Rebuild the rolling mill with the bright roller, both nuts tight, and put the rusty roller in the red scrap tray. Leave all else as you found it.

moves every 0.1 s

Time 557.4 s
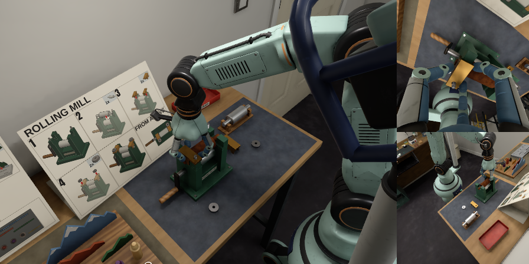C547 R495665385500600500571500571041t500473646i524515647m475515647e568565357

Rt500505500i495496499
Rt500502500i495496499
Rt500499500i495495499
Rt500503499i497496498m504498499
Rt500508497i492494496m509495497
Rt500512496i488491494m514492495
Rt500513496i487490494m512492495
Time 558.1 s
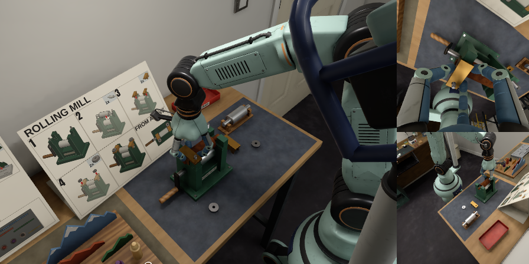C547 R495665385500600500571500571032t500475646i518514646m479514645e568565357

Rt500513495m508492496
Ri493489495m504492497
Rt500512495i491490494m507492496
Ri491490495
hold
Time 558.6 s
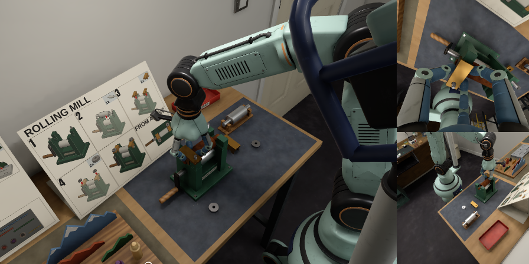C547 R495665385500600500571500571028t500476647i515513645m483514644e568565357

R500495500
R500489499
R500483499i495491496m505493497
R500477499i494491495
R501471496
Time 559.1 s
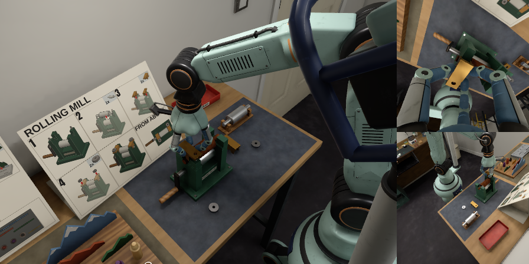C547 R495659385500600500571500571026t500475647i513513644m484513644e571564356

R501469488
R501478469
R502492451
R502505444
R502515446
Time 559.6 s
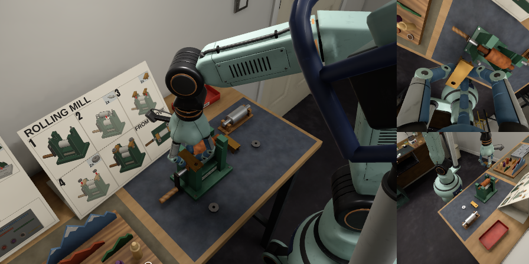C547 R496651366500600501571500571026t500475647i512513644m485513644e578562352

R502531461i495491497
R501547477
R500555490
R500557497
R500552500
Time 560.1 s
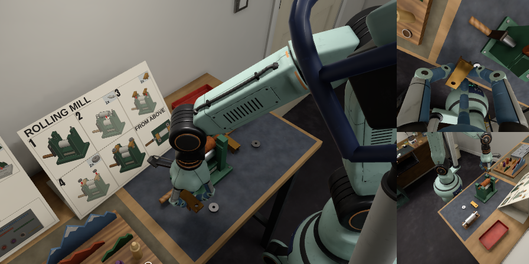C547 R496675353501600500571500571026t500475647i512513644m485513644e568564353

R501547501
R501539501
R500531500
R500523500
R501517500
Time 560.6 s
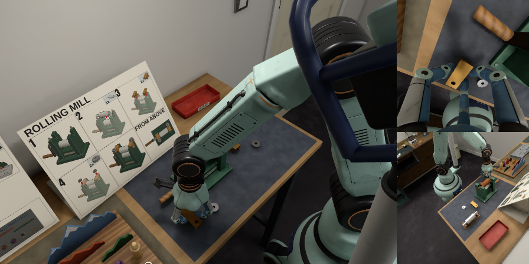C547 R496695354500600500571500571026t500475647i512513644m485513644e555569354

R500508500
Ri496490496
hold
hold
R500500500t500506498i498495499m502497499
